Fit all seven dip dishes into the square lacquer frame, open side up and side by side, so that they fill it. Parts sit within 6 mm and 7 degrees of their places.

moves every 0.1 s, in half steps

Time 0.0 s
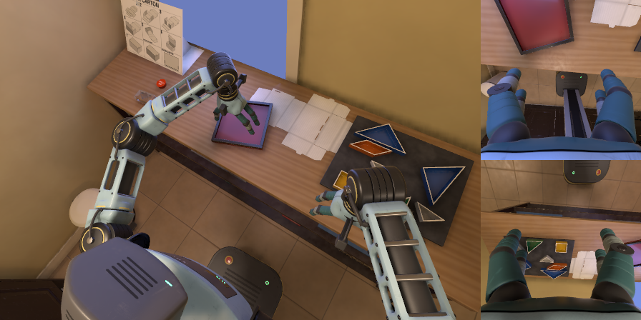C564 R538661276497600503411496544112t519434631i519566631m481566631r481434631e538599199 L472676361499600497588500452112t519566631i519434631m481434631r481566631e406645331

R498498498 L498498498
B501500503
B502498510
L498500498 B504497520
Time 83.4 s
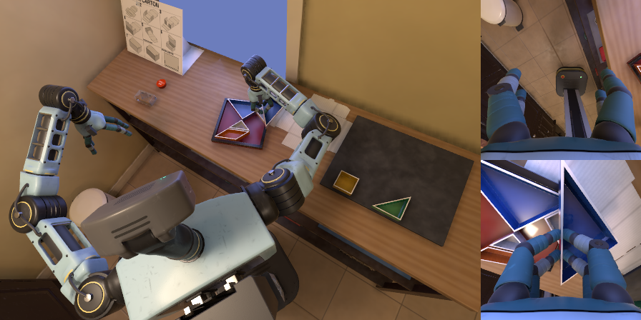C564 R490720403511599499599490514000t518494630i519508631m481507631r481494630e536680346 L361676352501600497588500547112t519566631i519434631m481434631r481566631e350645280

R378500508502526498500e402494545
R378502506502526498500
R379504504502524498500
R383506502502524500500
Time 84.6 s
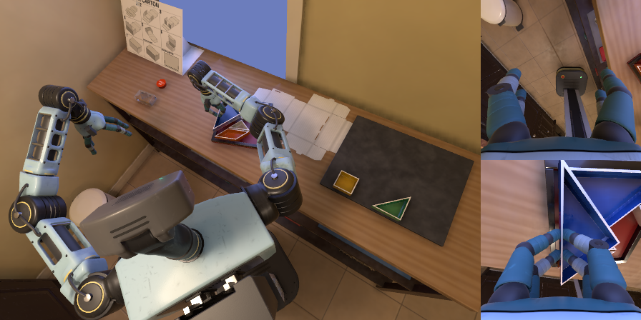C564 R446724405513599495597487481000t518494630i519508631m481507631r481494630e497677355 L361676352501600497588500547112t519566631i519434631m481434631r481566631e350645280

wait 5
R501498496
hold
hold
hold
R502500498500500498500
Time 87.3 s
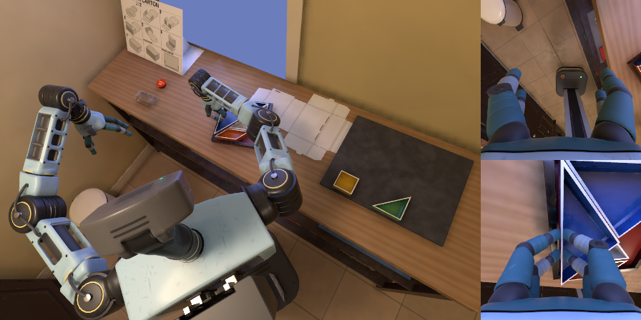C564 R446733405515599494597484480000t518494630i519508631m481507631r481494630e494679354 L361676352501600497588500547112t519566631i519434631m481434631r481566631e350645280

R500504498t500528481i500456458m500458460r500539466
R500506498
R500506498
R502504498
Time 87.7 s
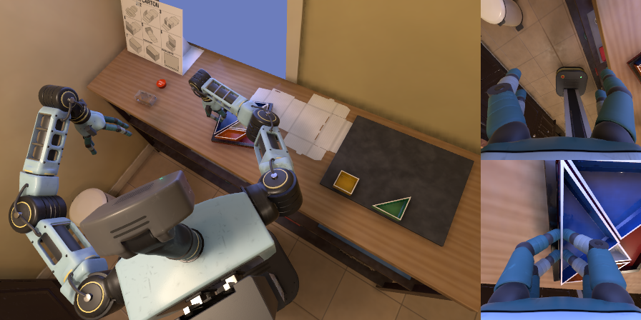C564 R446734405515599494597484480000t518494630i519507631m481507631r481494630e493679353 L361676352501600497588500547112t519566631i519434631m481434631r481566631e350645280

R501504496
hold
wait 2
R502500498t500522487i500463471m500465472r500532476
Rt500508497i500485493m500486493r500512494
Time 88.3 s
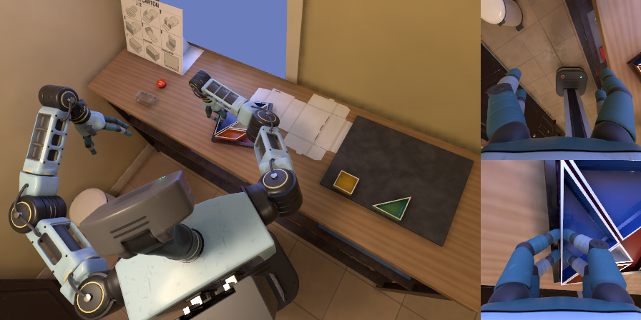C564 R446735405515599494597484480000t518494630i519508631m481507631r481494630e493680353 L361676352501600497588500547112t519566631i519434631m481434631r481566631e350645280

Rt500499500i500501500m500501500r500499500
Rt500497500i500503500m500503500r500497500
R502500498t500495500i500504499m500504499r500495500
Rt500490500i500506499m500507499r500491500
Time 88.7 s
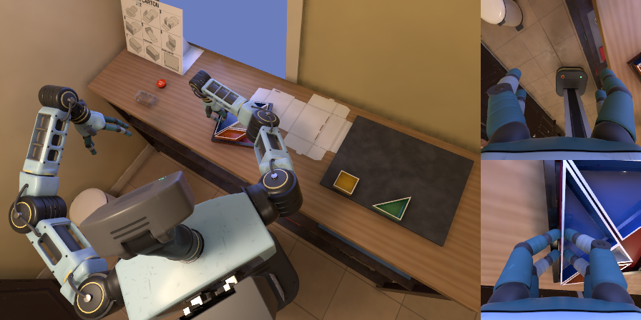C564 R446735405516599494597484480004t518492630i519512632m481511631r481491630e493680353 L361676352501600497588500547112t519566631i519434631m481434631r481566631e350645280

Rt500489501m500505500r500490501
Rt500490501i500503500r500491501
Rt500493501r500492501
Rr500496501
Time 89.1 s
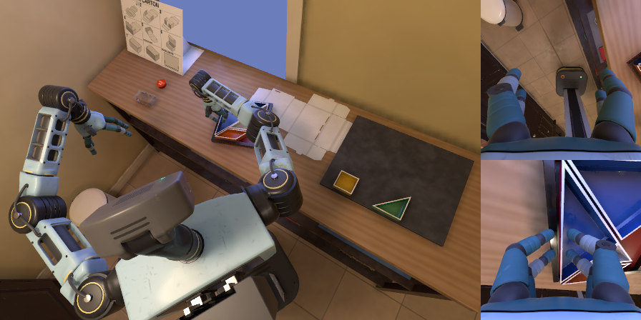C564 R446734405515599494597484480017t518483630i519516631m481516631r481483630e493680353 L361676352501600497588500547112t519566631i519434631m481434631r481566631e350645280

Rt500503500i500493498m500493498r500506499
Rt500513496i500483493m500483493r500519493
Rt500520492i500473486m500474486r500529486
Rm500479488
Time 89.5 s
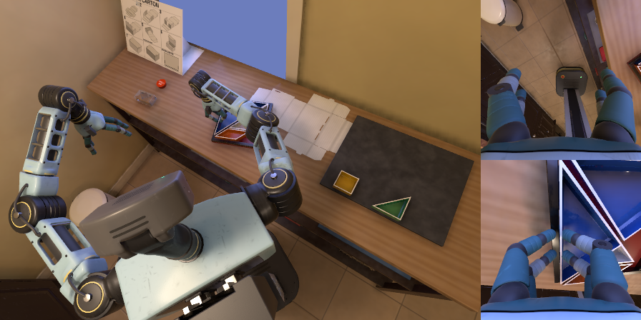C564 R445735405515599494597484480003t518487629i519506628m481506627r481486630e493680353 L361676352502600497588500547112t519566631i519434631m481434631r481566631e350645280

R505496495t500509496i500490495m500491495r500517492
R506490497t500502499i500498499m500499500r500510496
R504482497t500496502i500507503m500507504r500501500
R502470500t500494502i500510504m500511504r500497501
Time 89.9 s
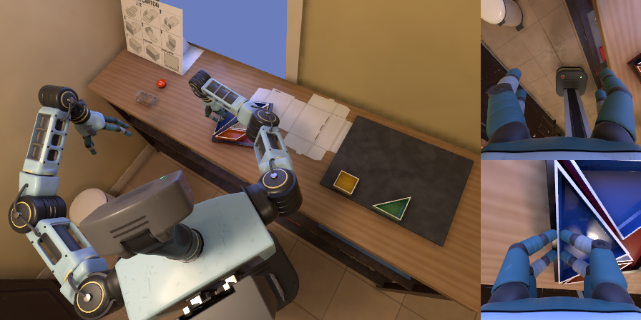C564 R446734405516599494596483480003t518488629i519507628m481507628r481489629e494680353 L361676352501600497588500547112t519566631i519434631m481434631r481566631e350645280

R500462500
R500466500t500498501i500506502m500506502r500496502
R502474498
R501482496
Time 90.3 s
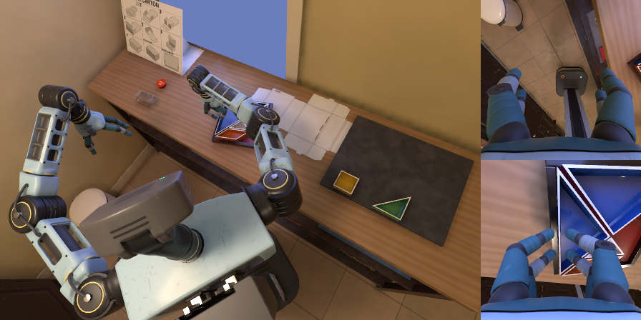C564 R446728406516599494597484480015t518483631i519515631m481515631r481484631e494677354 L361676352502600497588500547112t519566631i519434631m481434631r481566631e350645280

hold
hold
R500498498
hold
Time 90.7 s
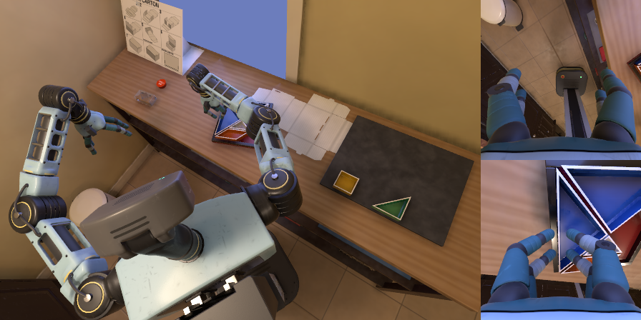C564 R446727406516599494597484480016t518484631i519516631m481516631r481484631e494677354 L361676352501600497588500547112t519566631i519434631m481434631r481566631e350645280

hold
hold
hold
Re484516490
Re475530484
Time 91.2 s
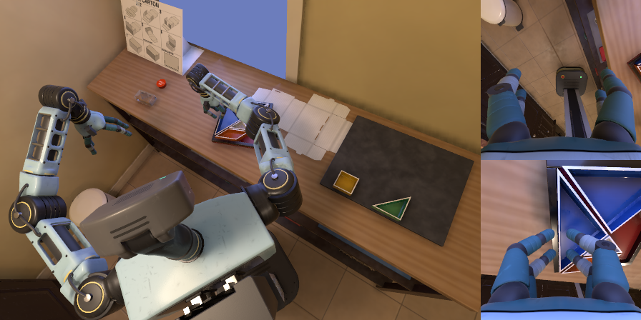C564 R446727406515599494597484480016t518484631i519516631m481516631r481484631e493677354 L361676352501600497588500547112t519566631i519434631m481434631r481566631e350645280

Re466538477
Re462536475
Re460532474
Re456528474
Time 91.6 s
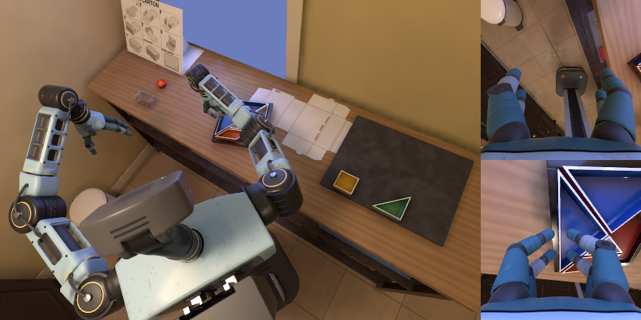C564 R446727406515599494597484480016t518484631i519516631m481516631r481484631e488684350 L361676352501600497588500547112t519566631i519434631m481434631r481566631e350645280

R505498495e464522477
R513492494502500498500e479516483
R525488494e505514493
R539486492502502498500e542506508
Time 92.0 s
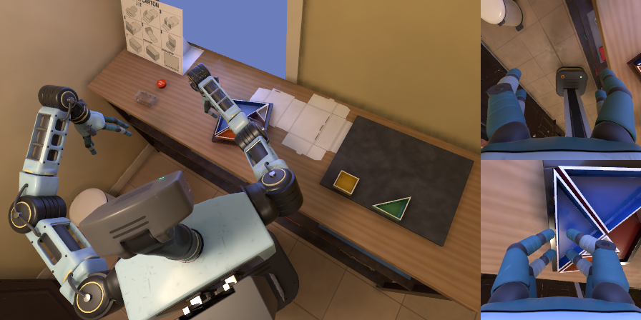C564 R447726405515599494597484480016t518484631i519516631m481516631r481484631e485688347 L361676352502600497588500547112t519566631i519434631m481434631r481566631e350645280

R555488490502504502500e580504518
R573488485501504504500e604502519
R588488479501504508500e619508508
R601490475502506510500e623512496
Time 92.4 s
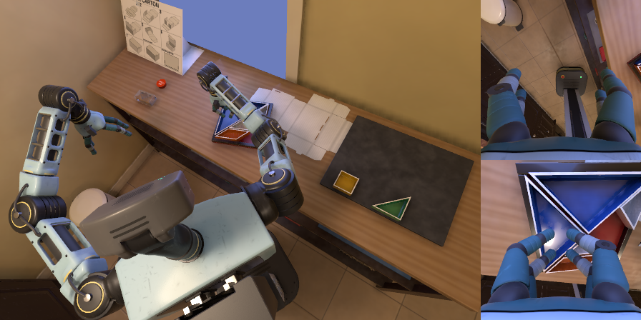C564 R458724404514599496596486477016t518484631i519516631m481516631r481484631e501690349 L361676352502600497588500547112t519566631i519434631m481434631r481566631e350645280

R611492469502506510500e625514483
R618494466500508510500e623516469
R623494459500508510500e621514457
R625494457500508510500e619508447
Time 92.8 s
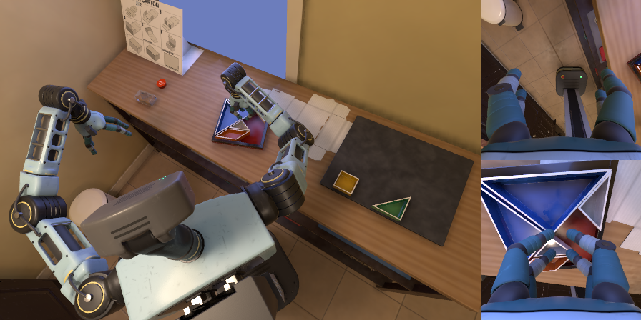C564 R477723398507600497596493473016t518484631i519516631m481516631r481484631e522693344 L361676352502600497588500547112t519566631i519434631m481434631r481566631e350645280

R626494451501506508500e616500440
R623494445501506504500e609492435
R620496439498508502500e605486430
R618496438498508500500e596482425
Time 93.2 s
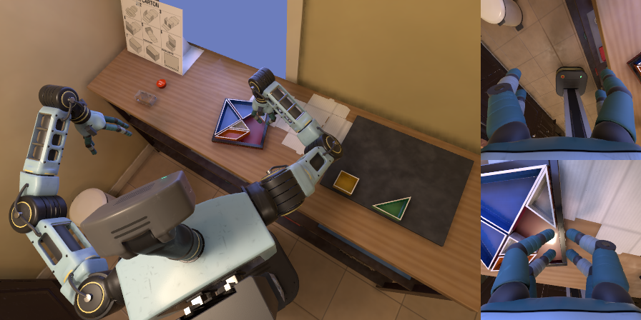C564 R498723390503600498595497469016t518484631i519516631m481516631r481484631e543693333 L361676352502600497588500547112t519566631i519434631m481434631r481566631e350645280

R618496436498508498500e583488419
R613496434498506498500e563500411
R609498431498506498500e545512408
R606498425498508498500e530522404
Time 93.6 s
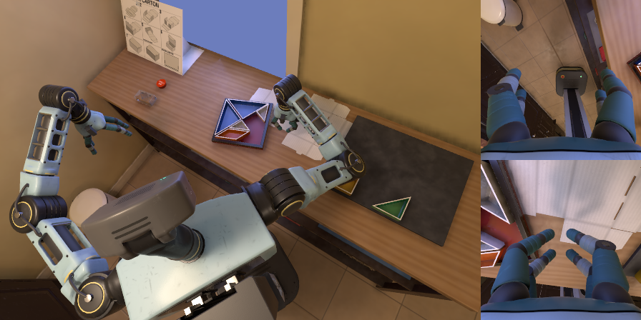C564 R517722379502600498594498465016t518484631i519516631m481516631r481484631e555693317 L361676352502600497588500547112t519566631i519434631m481434631r481566631e350645280

R603498420497508496500e525520399
R602500414497508496500e523512395
R600502410497508496500e518504392
R599504406498508498500e511500387
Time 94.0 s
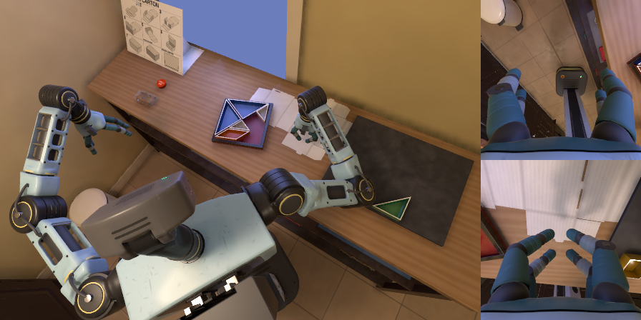C564 R535722365502600498592497461016t518484631i519516631m481516631r481484631e558696298 L361676352502600497588500547112t519566631i519434631m481434631r481566631e350645280

R595504405498508498500
R590504401498508498500
R588504400497510496500
R586502398498510498500
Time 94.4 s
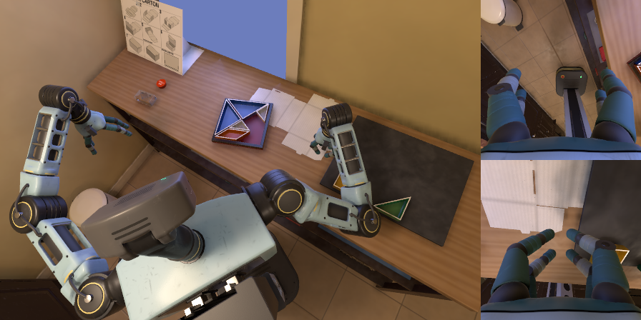C564 R550723349502600498590497457016t518484631i519516631m481516631r481484631e557697278 L361676352502600497588500547112t519566631i519434631m481434631r481566631e350645280

R582504399498510498500
R576504401498508498500
R569508407498508498500e473478413
R558510414498506498500
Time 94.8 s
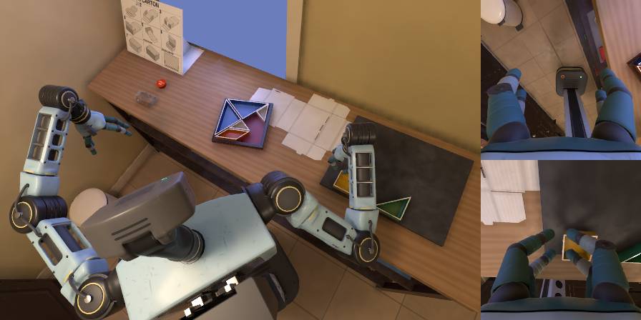C564 R564724333502600497588497452016t518484631i519516631m481516631r481484631e552695262 L361676352501600497588500547112t519566631i519434631m481434631r481566631e350645280

R549512424498506498500
R538512433500506498500
R528512445
R520512459500504500500
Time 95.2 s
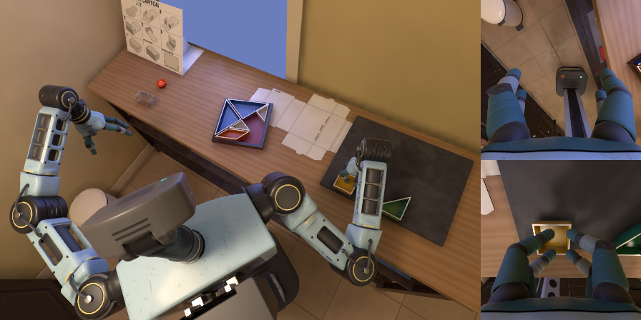C564 R571726321503600497586496449016t518484631i519516631m481516631r481484631e547692251 L361676352501600497588500547112t519566631i519434631m481434631r481566631e350645280

R512510472
R507508483
hold
R501502496
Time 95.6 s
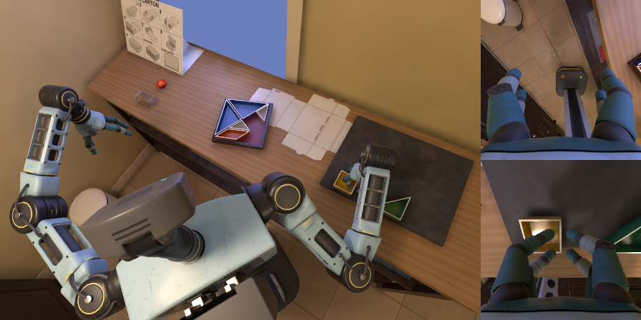C564 R573728318502600497586496449016t518484631i519516631m481516631r481484631e545691249 L361676352501600497588500547112t519566631i519434631m481434631r481566631e350645280

hold
hold
R500500498
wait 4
R498500498
hold
hold
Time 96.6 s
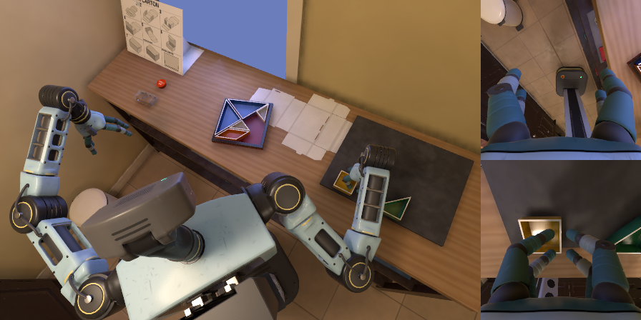C564 R572728318503600497586496449016t518484631i519516631m481516631r481484631e545691249 L361676352501600497588500547112t519566631i519434631m481434631r481566631e350645280

hold
R500506500
R500512500
R500520500
R500522500
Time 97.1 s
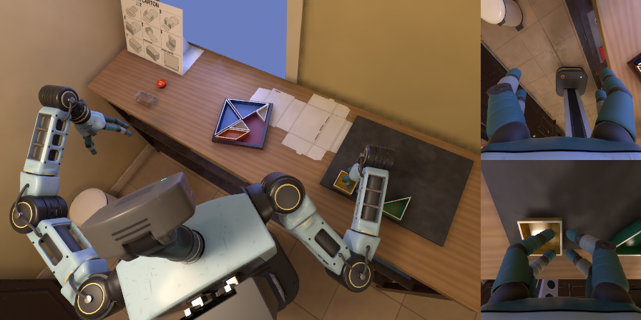C564 R572730318503600497586496449016t518484631i519516631m481516631r481484631e545692249 L361676352501600497588500547112t519566631i519434631m481434631r481566631e350645280

R500524498
R500522498
R500518498
R500514498
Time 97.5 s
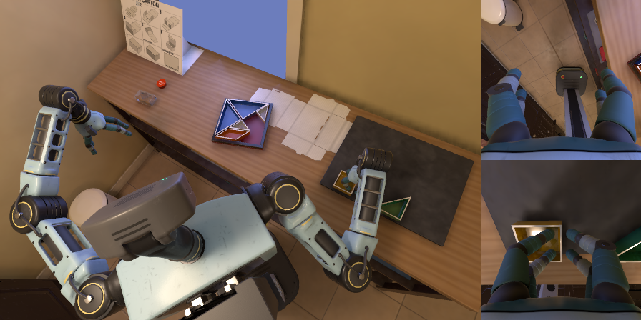C564 R572734318502600497586496448016t518484631i519516631m481516631r481484631e544692248 L361676352501600497588500547112t519566631i519434631m481434631r481566631e350645280

hold
hold
hold
hold
Rt500505500i500495500m500495500r500506500
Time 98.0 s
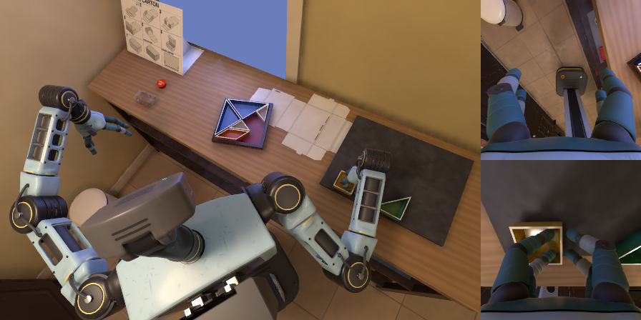C564 R572735318502600497586496449016t518484631i519516631m481516631r481484631e543693248 L361676352501600497588500547112t519566631i519434631m481434631r481566631e350645280

hold
Rt500505500i500495500m500494500r500506500
Rt500505500i500495500m500494500r500506500
Rt500505500i500495500m500494500r500506500
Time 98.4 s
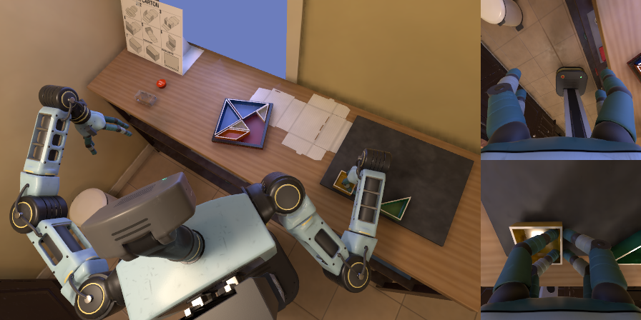C564 R572735318502600497586496449003t518491631i519510631m481509632r481491632e543693248 L361676352501600497588500547112t519566631i519434631m481434631r481566631e350645280

Rt500505500i500495500m500497500r500501500
Rt500506497i500491496m500490495r500511495
Rt500517490i500473483m500472482r500529482
Rt500527481i500460467m500459466r500541466
Rt500529478i500458462m500457461r500543460
Rt500528480m500458462r500543461
hold
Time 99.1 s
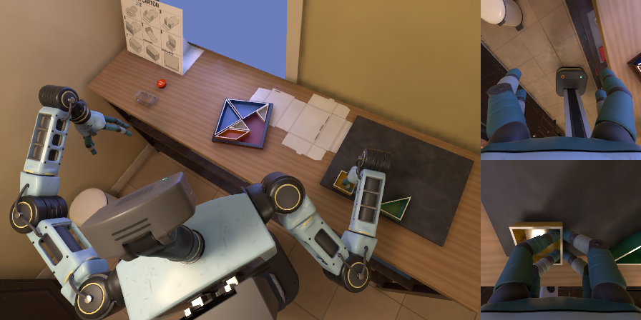C564 R572735318502600497586496449000t518494629i519507631m481507631r481494631e543693248 L361676352501600497588500547112t519566631i519434631m481434631r481566631e350645280

R500494498r500542462
R499484496e499504504
R500472498
R498460498
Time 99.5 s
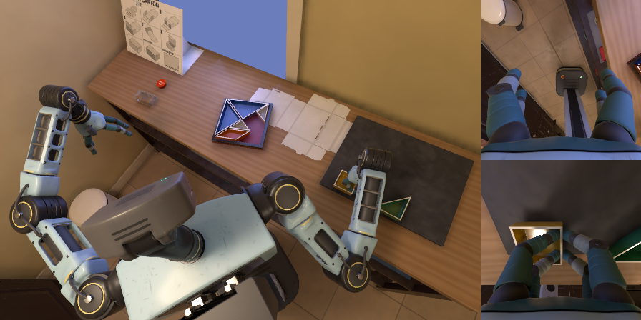C564 R572733318503600497586496449000t518494630i519507631m481507631r481493631e543693249 L361676352501600497588500547112t519566631i519434631m481434631r481566631e350645280

R492454511500502502500
R480458531500506502500
R466466556500508502500
R453474574502512502500
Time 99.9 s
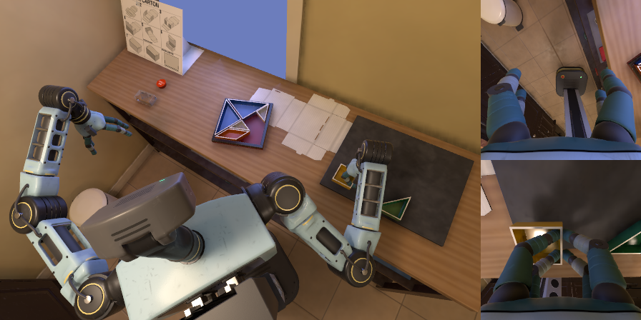C564 R570726323502600497584497446000t518494630i519507631m481507631r481493631e547693253 L361676352501600497588500547112t519566631i519434631m481434631r481566631e350645280

R440478584502512502500e545506570
R433482591502514502500e550498577
R425486590502514502500e549492584
R422488589502514502500e551480585
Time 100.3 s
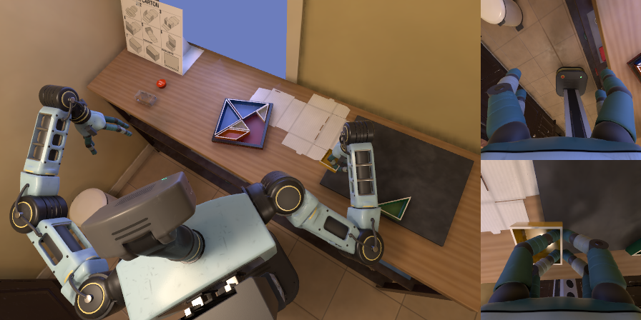C564 R559723338501600497580497440000t518494630i519507631m481507631r481493631e556693266 L361676352501600497588500547112t519566631i519434631m481434631r481566631e350645280

R418492587503514504500e544482588
R416494586503514504500
R414496584505514503500e529480599
R411496582505514503500e527468601
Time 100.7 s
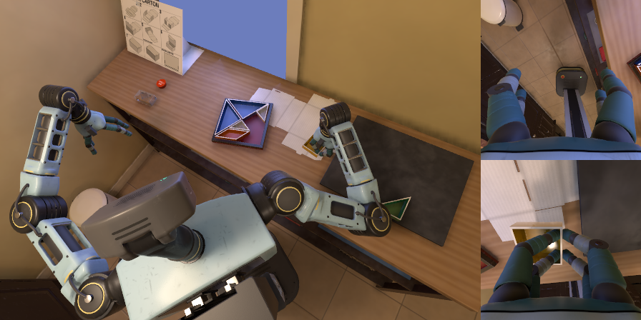C564 R545722353500600498575498433000t518494630i519507631m481507631r481493631e563690282 L361676352501600497588500547112t519566631i519434631m481434631r481566631e350645280

R408496577505514503500e522464604
R404496573503514504500
R400494572505514503500
R394496573505514503500
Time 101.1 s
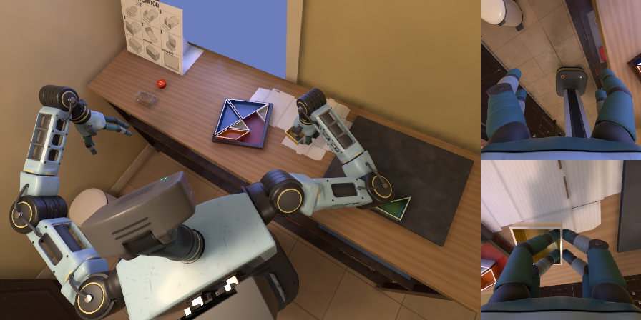C564 R529722367499600498569499428000t518494630i519507631m481507631r481493631e566684300 L361676352501600497588500547112t519566631i519434631m481434631r481566631e350645280

R391498571505512503500
R389500565505512503500
R390500559505512505500
R395502552505514505500t500527482i500459462m500458461e457310620
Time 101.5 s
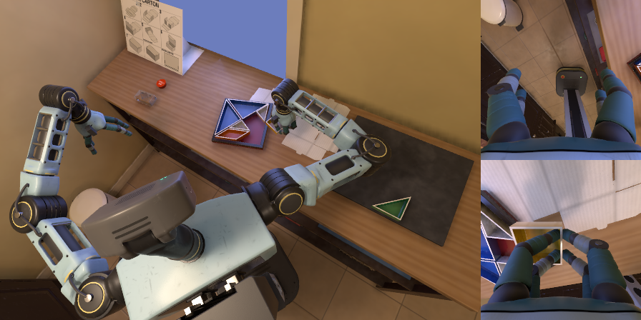C564 R510723378499600500564500423000t518494630i519507631m481507631r481493631e564669322 L361676352501600497588500547112t519566631i519434631m481434631r481566631e350645280

R406502545505514503500e429290608
R416504535505512503500e411332590
R423504528503510506500
R432506520503508506500
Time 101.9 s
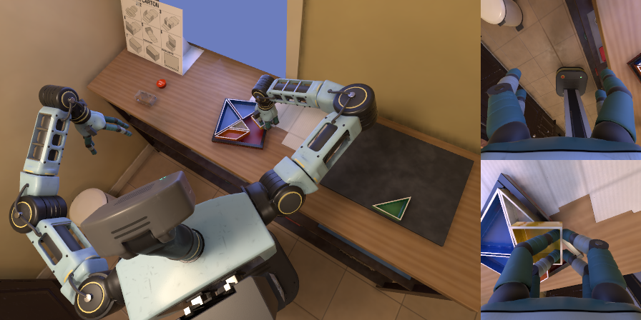C564 R495724385499600501558501418000t518494630i519507630m481507631r481493631e551639338 L361676352501600497588500547112t519566631i519434631m481434631r481566631e350645280

R446506516
R459506512503504504500
R471504508
R482502503
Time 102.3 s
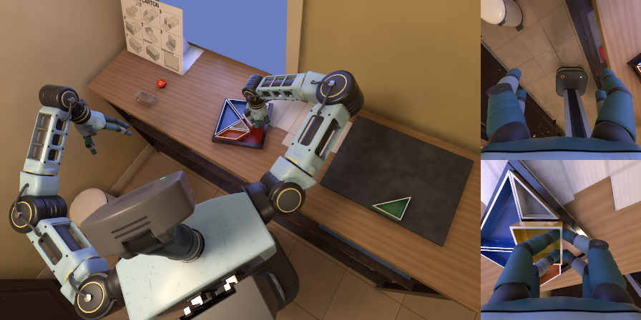C564 R487725388498600502555503417000t518494630i519507630m481507631r481493631e543635344 L361676352501600497588500547112t519566631i519434631m481434631r481566631e350645280

R490502502
hold
R500498500
hold
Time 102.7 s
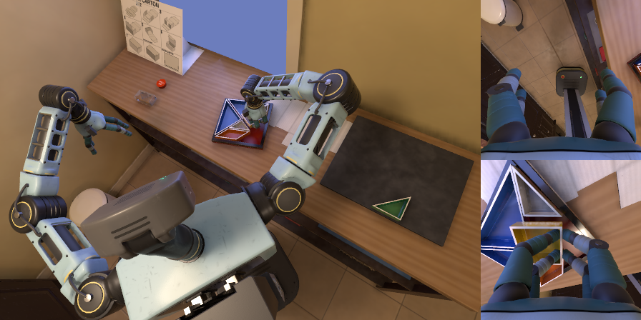C564 R486726389497600502555503417000t518494630i519507630m481507631r481493631e542634344 L361676352501600497588500547112t519566631i519434631m481434631r481566631e350645280

hold
hold
R499500496498502500500
R499504496496502499500
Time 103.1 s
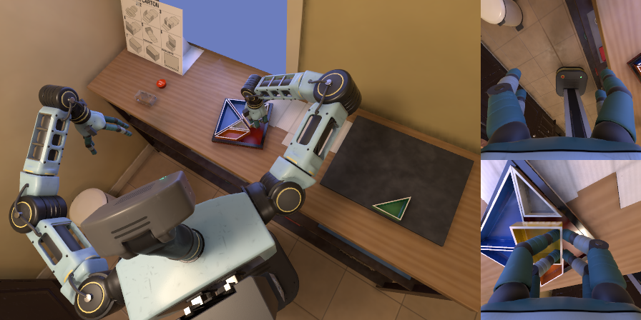C564 R486726389497600502555503416000t518494630i519507630m481507631r481493631e542635344 L361676352501600497588500547112t519566631i519434631m481434631r481566631e350645280

R499508496493502497500
R500510498493500495500
R500514498
R500516498498500498500
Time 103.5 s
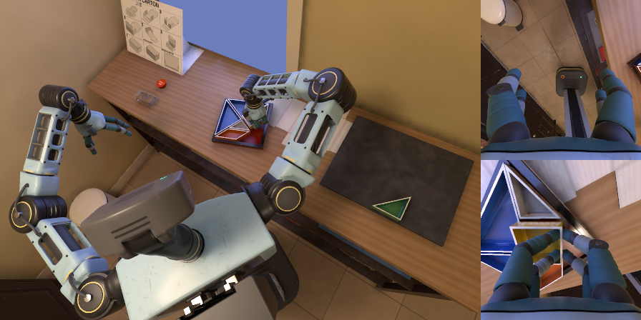C564 R486728389500600498555498416000t518494630i519507630m481507631r481493631e539635346 L361676352501600497588500547112t519566631i519434631m481434631r481566631e350645280

R499520496
R501520496
R500518498
R500516498
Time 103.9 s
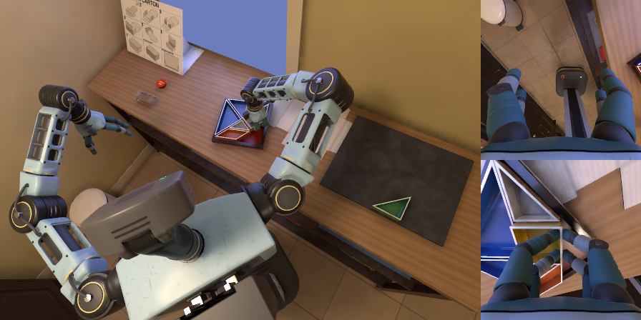C564 R486732389499600497554498416000t518494630i519507630m481507631r481493631e538636347 L361676352501600497588500547112t519566631i519434631m481434631r481566631e350645280

R500512498
R499508496
hold
R499500496
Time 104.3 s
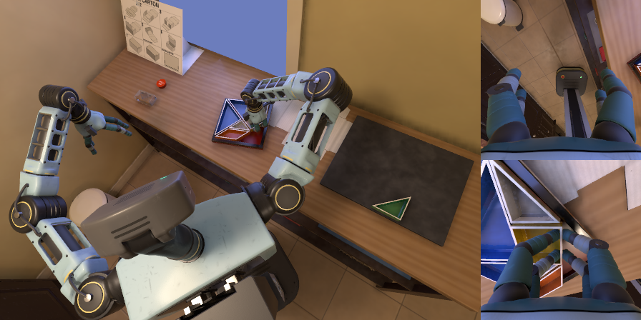C564 R486734389499600498555498416000t518494630i519507630m481507631r481493631e537636348 L361676352501600497588500547112t519566631i519434631m481434631r481566631e350645280

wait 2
R500500498
R498504498
R498506498500498500500
R498506498t500526483i500459461
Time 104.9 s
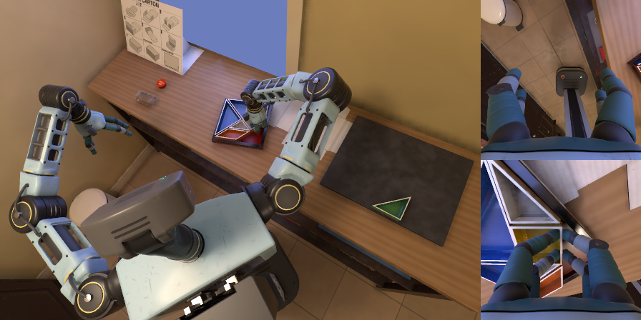C564 R486734389499600497555498416000t518494630i519507630m481507631r481493631e536636348 L361676352501600497588500547112t519566631i519434631m481434631r481566631e350645280

R500504498
R500502498
R500500498
R500500498
hold
